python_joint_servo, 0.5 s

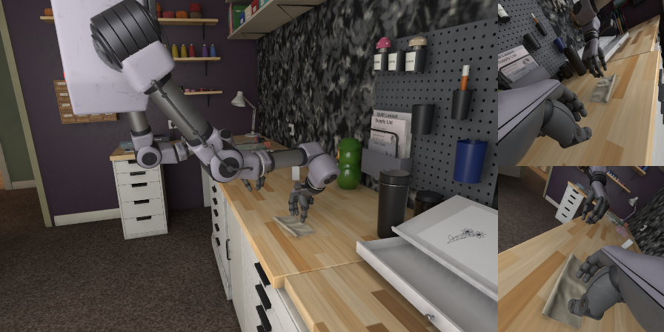R joints 29 -12 61 29 -86 -80, 524 -45 58, -5 6 -100, 7 100 5, 40, tips 15 19 125, 23 74 125, 5 75 125, -11 40 66, -27 38 59. L joints 2 14 99 58 -69 -48, 470 211 91, 7 -28 -96, -65 71 -26, 19, tips 15 -30 124, 22 -63 125, 5 -64 125, -11 -40 66, -27 -38 60. Torso joints 592. Base. Camera 12 -864 495, 37 89 -26, 92 -39 -4
right.servo_j([0.502, -0.212, 1.066, 0.512, -1.504, -1.404])
right.gripper.move(0.040)
right.move_thumb(0.015, 0.019, 0.125)
right.move_index(0.023, 0.074, 0.125)
right.move_middle(0.005, 0.075, 0.125)
right.move_ring(-0.011, 0.040, 0.066)
right.move_little(-0.027, 0.038, 0.059)
left.servo_j([0.031, 0.253, 1.731, 1.005, -1.209, -0.835])
left.gripper.move(0.019)
left.move_thumb(0.015, -0.030, 0.124)
left.move_index(0.022, -0.063, 0.125)
left.move_middle(0.005, -0.064, 0.125)
left.move_ring(-0.011, -0.040, 0.066)
left.move_little(-0.027, -0.038, 0.060)
torso.move(0.592)
base.move(0.000, 0.000, 0.000)

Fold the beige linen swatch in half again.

right.servo_j([0.625, -0.275, 0.741, 0.438, -1.353, -1.503])
right.gripper.move(0.045)
right.move_thumb(0.015, 0.017, 0.125)
right.move_index(0.023, 0.077, 0.125)
right.move_middle(0.005, 0.077, 0.125)
right.move_little(-0.027, 0.037, 0.060)
left.servo_j([0.031, 0.252, 1.731, 1.004, -1.209, -0.835])
left.move_thumb(0.015, -0.029, 0.125)
left.move_index(0.022, -0.064, 0.124)
left.move_middle(0.005, -0.064, 0.126)
left.move_little(-0.027, -0.037, 0.059)
